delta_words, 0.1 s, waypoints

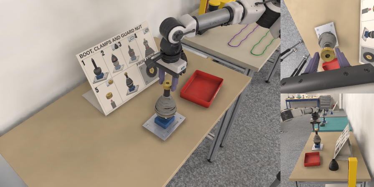R 94 602 672, 0 100 0, -71 0 70, 47. Base. Camera 1674, -1 69 72, 100 2 0

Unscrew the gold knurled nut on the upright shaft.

R right 0 cw 1 B500500500
